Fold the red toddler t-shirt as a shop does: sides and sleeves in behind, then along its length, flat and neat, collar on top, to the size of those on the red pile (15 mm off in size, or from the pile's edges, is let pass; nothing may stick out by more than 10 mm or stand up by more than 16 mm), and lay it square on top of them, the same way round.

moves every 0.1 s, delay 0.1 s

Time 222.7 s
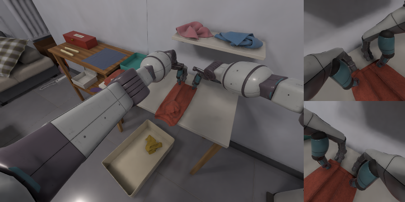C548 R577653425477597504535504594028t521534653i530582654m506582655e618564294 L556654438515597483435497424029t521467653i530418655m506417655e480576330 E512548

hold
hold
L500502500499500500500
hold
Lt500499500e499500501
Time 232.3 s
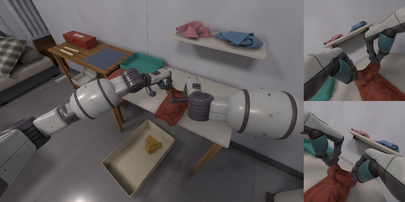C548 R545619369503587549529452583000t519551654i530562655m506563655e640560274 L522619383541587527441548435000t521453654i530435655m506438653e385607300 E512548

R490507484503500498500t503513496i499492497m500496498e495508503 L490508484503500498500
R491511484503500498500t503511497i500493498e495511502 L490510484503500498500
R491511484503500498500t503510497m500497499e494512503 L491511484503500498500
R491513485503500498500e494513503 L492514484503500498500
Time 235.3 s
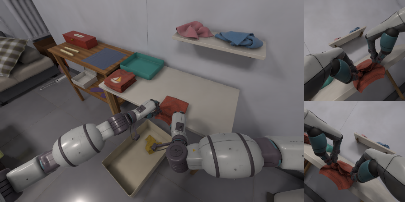C548 R532646345512575565522434572000t519551654i530562655m506563655e627585276 L508647360551575543448566446000t521452654i530435655m506438653e372625259 E512548

hold
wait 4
R499496500 L499497500
R498493500 L498493500
R497492499 L496491499
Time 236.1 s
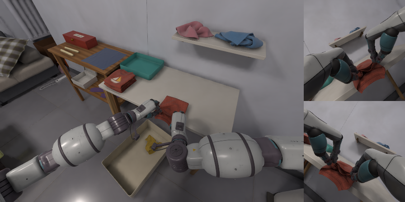C548 R532645345512575565522434572000t519551654i530562655m506563655e627585276 L507646360551575543448566446000t521452654i530435655m506438653e372625259 E512548

R496494498 L496493498
R494497496501500499500 L495497497
R494501495 L495501497501500499500
R495505494e493505503 L494506496
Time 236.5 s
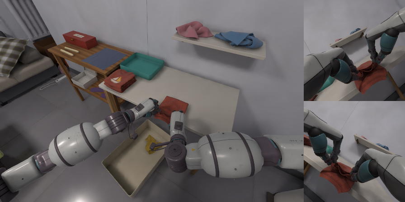C548 R530644344513575565522434572000t519551654i530562655m506563655e626585277 L505644359551575543448566447000t521452654i530435655m506438653e369623258 E512548

R495508495502500500500e493506503 L495510495501500499500
R496510496502500499500e493507502 L497510497
R498510497 L498509498501500499500
R500508499501500499500 L499507499
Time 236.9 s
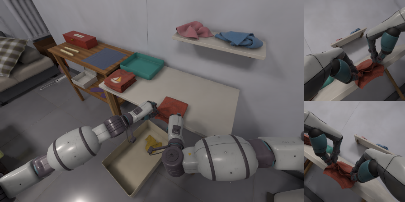C548 R528647342513573566521432571000t519551654i530562655m506563655e624587278 L504648358552574544448568447000t521452654i530435655m506438653e369625255 E512548

R500507499 L500507499501500500500
hold
hold
hold
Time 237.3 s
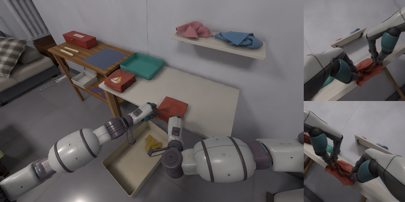C548 R528649342514573567521432570000t519551654i530562655m506563655e623589278 L504650358552573545449568448000t521452654i530435655m506438653e370626253 E512548

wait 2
R500499501t502505498i500499499m500502499 L500499501t501488495i500507497m500498500
Rt502492499i500504499m500512500 Lt501502498i500491501m500487501
R500498500t502484499i500514499m500518500 L500498500t500513499i500483501m500485501
R499499497t502484499i501520500 L499499497t501514499i500482500m500484501
R497499495t501488500i500518501m500509500 L497499494i500484499m500489501
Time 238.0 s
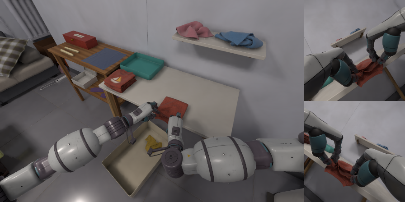C548 R528648342514573567521432570012t521541653i530570654m505577655e623589278 L504649358552573545449568448013t521459653i530426657m506425654e370626253 E512548

R495500491m500504500e496503502 L495500491t500505500i500493498
R493501489i499503500 L493500489i500498499
R492502487e496514494 L491501487
R492501487e498521486 L491502485
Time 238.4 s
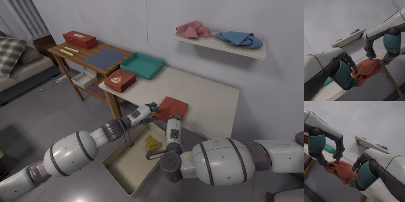C548 R526648338514573567521432570030t522533653i530583655m505583655e622590278 L501649354552573544449568448031t521468653i530416655m506417655e368625250 E512548

R493501487e498520486 L492501485
R494501490e498515489 L493501487
Re499509494 L496501493
R499500499
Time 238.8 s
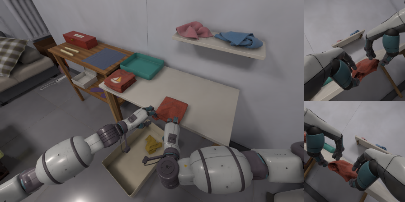C548 R523649334514573567521432570030t522532653i530583655m505583655e622598273 L498650348552573545449568448031t521468653i530416655m506417655e365624244 E512548

hold
R500500500 L500500500
hold
R500501500t500498500i500502500m500502500 L500500500t500502500i500498500m500497500
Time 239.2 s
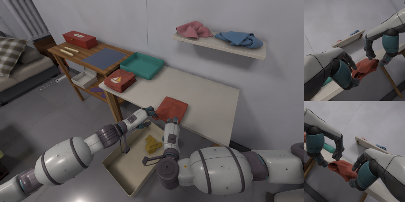C548 R523649333514573567521432570030t522532653i530583655m505583655e622598272 L498650348552573544449568448031t521468653i530416655m506417655e364624243 E512548

R501502502t500495500i500505500m500505500 L502500503t500506500i500494500m500494500
R502504505t500492500i500508500m500509500 L504501506t500509500i500491500m500491500
R503505507t500490500i500510500m500510500 L505502508t500511500i500490500m500490500
R503506508t500489500i500511500m500511500 L506502509i500493500
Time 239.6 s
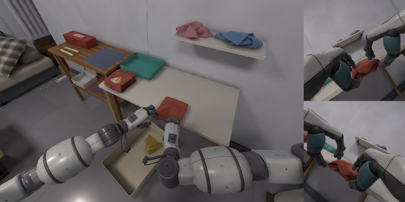C548 R523650335514573567521432570043t521526653i530590655m505590655e622599272 L499650349552573545449568448045t521474653i530409655m506409655e365625244 E512548

R503506508t500488500i500511500m500511500 L507501510
R503506508i500508500 L507501510
R503506508e500497502 L507501510
R504506508 L506502509
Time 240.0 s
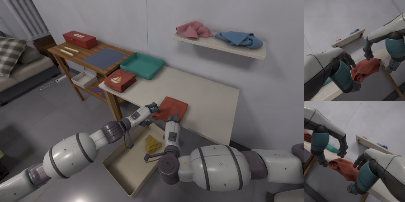C548 R525653338514573567521432570068t521514653i530602655m505602655e622599272 L502650354552573545449568448056t521480653i530404655m506404655e368626248 E512548

R503504507 L505502508
R502504504 L504501505
L502500502
hold
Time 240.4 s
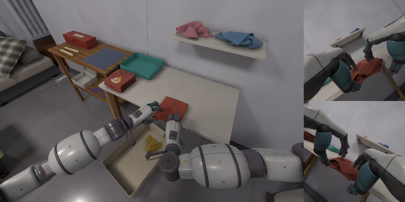C548 R526655341514573567521432570069t521513653i530603655m505603655e622598272 L504651356552573544449568448056t521480653i530404655m506404655e370627251 E512548

hold
R500500501 L499503504
L499505507
L501505509
L503504508
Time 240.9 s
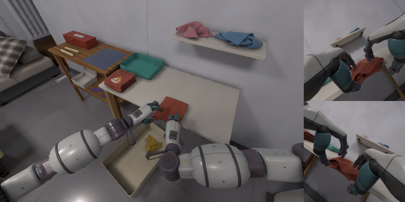C548 R526655341514573567521432570069t521513653i530603655m505603655e622598272 L504652358552573545449568448056t521480653i530404655m506404655e371627253 E512548

L504503505
L504502502
L505500499
L506500497
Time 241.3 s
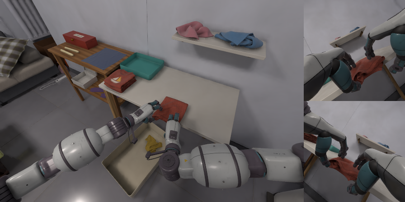C548 R526655341514573567521432570069t521513653i530603655m505603655e622598272 L505654360552573544449568448056t521480653i530404655m506404655e372627254 E512548

L507500495
L507500495
L507500496
L506500497
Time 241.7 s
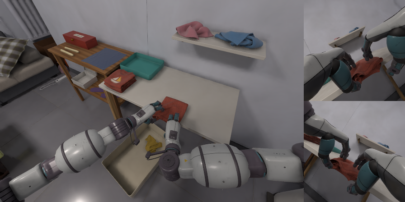C548 R526655341514573567521432570069t521513653i530603655m505603655e622598272 L508654359552573545449568448056t521480653i530404655m506404655e374629254 E512548

L504500498
hold
hold
hold
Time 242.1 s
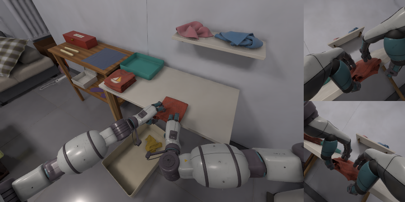C548 R526655341514573567521432570069t521513653i530603655m505603655e622598272 L510654358552573545449568448056t521480653i530404655m506404655e376631253 E512548

hold
R500500499 L502500499
R501500499 L505499498
R502500499 L506498498
R502500499 L506498498
R502500499 L504498497
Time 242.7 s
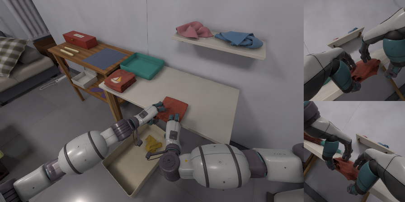C548 R526655341514573567521432570069t521513653i530603655m505603655e622598272 L511653357552573545449568448056t521480653i530404655m506404655e377631253 E512548

R502500499 L502499496
L499499494
L496500493
L492502493
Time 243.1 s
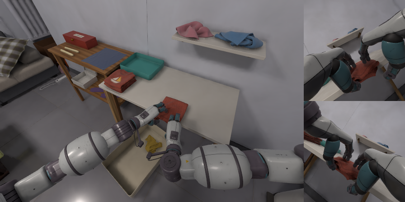C548 R527655340514573567521432570069t521513653i530603655m505603655e623598271 L512653355552573544449568448056t521480653i530404655m506404655e377632252 E512548

L488503494
L486505496
L486507498
L489507500
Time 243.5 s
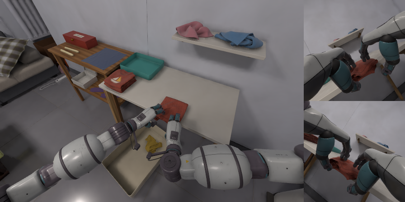C548 R527655340514573567521432570069t521513653i530603655m505603655e623598271 L508654353552573545449568448056t521480653i530404655m506404655e374630248 E512548

L492507501
L495505501
L498502501
hold
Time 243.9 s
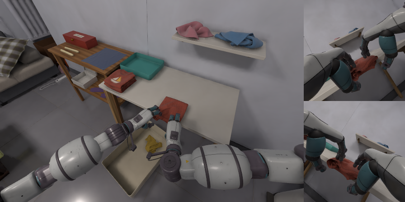C548 R527655340514573567521432570069t521513653i530603655m505603655e623598271 L504656353552573544449568448056t521480653i530404655m506404655e371629247 E512548

hold
R500501500502500499500 L500499499501500499500t500501500i500499500m500499500
R500502500503500498500t500496500i500504500m500504500 L501497499503500498500t500504500i500495500m500495500
R499503499504500497500t500493500i500507500m500508500 L501496499504500497500t500508500i500492500m500492500
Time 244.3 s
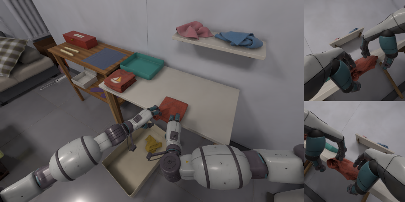C548 R527655340514572568520430569069t521513653i530603655m505603655e623598271 L504656353553572545449569449057t521481653i530403655m505403655e372629246 E512548

R499502500506500497500 L501496499505500497500t500508500i500492500m500492500
R500503501507500497500t500496500 L501496499505499497500
R501504503507500496500e495509498 L501496500505499497500
R501504504507500495500e495511495 L501496499504500497500
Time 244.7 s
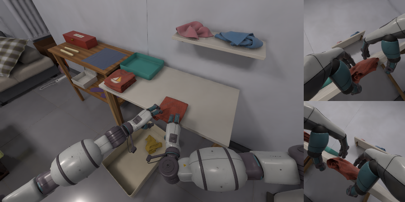C548 R527655341518565574517424563083t521506653i530610655m505610655e621600271 L504654353555566550453575453074t521489653i530395655m505395655e374633242 E512548

R502503504507500496500e496511493 L500498500504500498500
R504502507507500496500e498509493 L501498500
R505503507507500496500e499509492
R505502504505500497500e501508490
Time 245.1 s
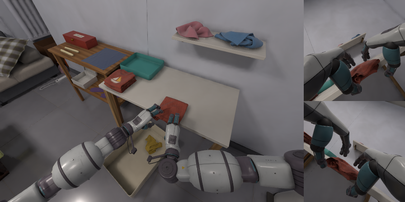C548 R528656343522556580512417555084t521506653i530610655m505611655e619605269 L505653353557563553454578457074t521489653i530395655m505395655e377635238 E512548

R505503498503500498500e503508489
R504504493
R503503491
R502501494
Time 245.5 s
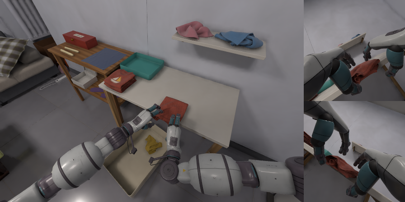C548 R530657342523552582510415552084t521506653i530610655m505611655e620608265 L505653353557563553454578457074t521489653i530395655m505395655e377635238 E512548

hold
hold
hold
R499501501503500498500t500503500i500497500m501497500e497504497
R499502502506500497500t500507500i500494500m501493500e495510494
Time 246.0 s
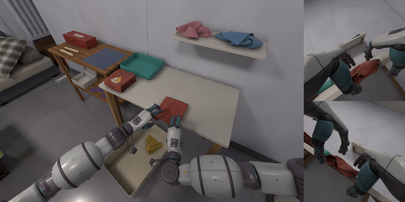C548 R531658341523552582510415552084t521506653i530610655m505611655e621608264 L505653353557563553454578457074t521489653i530395655m505395655e377635238 E512548

R498502502509500495500t500510500i500491500m500490500e494515490
R498502504511499494500t500511500i500490500m500489500e493518488
R499502505512499493500t500504500i500495500m500499500e492517488
R500502506511500493500t500502500m500499500e492512493
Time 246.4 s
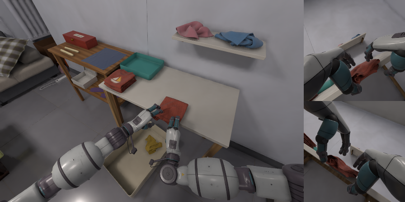C548 R530658343526541588504409541065t521515653i530600655m506600655e618614260 L505653353557563553454578457074t521489653i530395655m505395655e377635238 E512548

R501500506510500494500t500498500i500499500m500498500e493508497
R501499506508500496500t500502500i500496500m500495500e495506497
Rt500504500m500495500
R500499501502500499500t500505500
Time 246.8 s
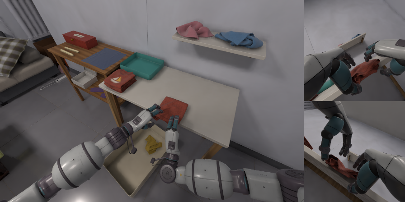C548 R530657345529526592496404528060t521517653i530597655m506598655e615618258 L505653353557563553454578457074t521489653i530395655m505395655e377635238 E512548

Ri500497500
Rt500508499i500493499m500497499
Rt500502500i500498500m500498500
R500501500t500503500i500497500m500495500
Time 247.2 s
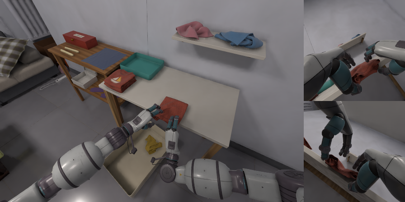C548 R530657346529524593495404526050t522523653i530592655m506594654e615618258 L505653353557563553454578457074t521489653i530395655m505395655e377635238 E512548

Rt500503500i500496500m500496500
Rt500504500i500495500m500495500
Rt500504500i500495500m500495500
Rt500504500i500495500m500495500
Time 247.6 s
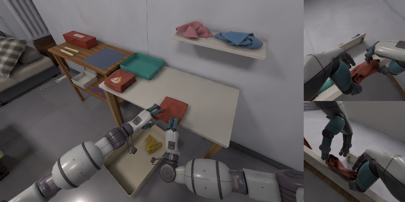C548 R530657346529524593495404526041t522527653i530587654m506589654e615618258 L505653353557563553454578457074t521489653i530395655m505395655e377635238 E512548

Rt500504500i500495500m500495500
Rt500504500i500495500m500495500
Rt500504500i500495500m500495500
Rt499504500i500495500m500495500
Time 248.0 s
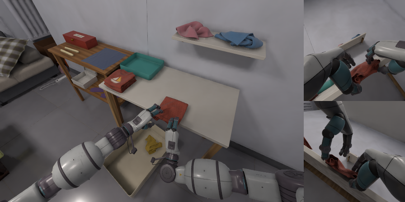C548 R530657346529524593495404526030t522531653i530581655m506582654e615618258 L505653353557563553454578457074t521489653i530395655m505395655e377635238 E512548

Rt499504500i500495500m500495500
Rt500505500i500495500m500495500
Rt500505500i500495500m500495500
R500500501t500505500i500494500m500495500
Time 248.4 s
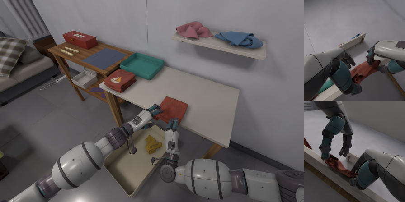C548 R530657346529524593495404526019t521536653i530575655m506576655e615618258 L505653353557563553454578457074t521489653i530395655m505395655e377635238 E512548

Rt500505500i500494500m500495500
Rt500505500i500494500m500495500
R501500500t500505500i500493500m500494500
Rt500506499i500492499m500494499
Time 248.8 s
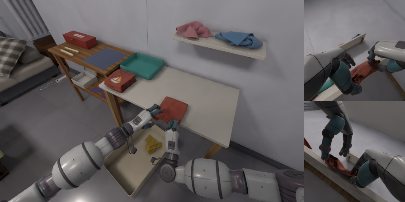C548 R530657346529524593495404526008t522542654i530569655m506571655e615618258 L505653353557563553454578457074t521489653i530395655m505395655e377635238 E512548

Rt500507499i500492498m500493499
R500500501t500503499i500495498m500493499
Rm500496499
Rt500509497i499491497
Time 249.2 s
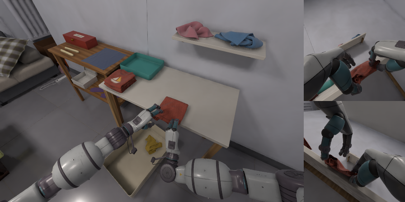C548 R531657346529524593495404526004t521542654i530567656m506567656e615618258 L505653353557563553454578457074t521489653i530395655m505395655e377635238 E512548

R500500500t501515496i499487496m500496497
Rt501519495i499485495m500494497
Rm501494497
Ri499486495
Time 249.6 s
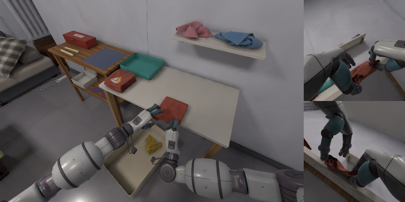C548 R531656346529524593495404526003t521543654i530565656m505566655e615618258 L505653353557563553454578457074t521489653i530395655m505395655e377635238 E512548

Rt501519494m501493496
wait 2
Ri499485495m500493497
L501500500
L506498501
L512497503
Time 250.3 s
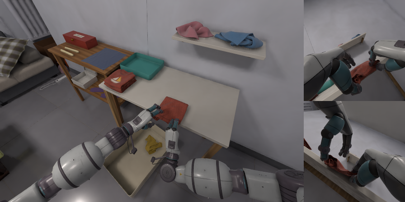C548 R531656346529524593495404526003t521543654i530565656m506567656e615618258 L505653353557563553454578457074t521489653i530395655m505395655e377635238 E512548

L515497505
L515498507
L512499508
L509499510
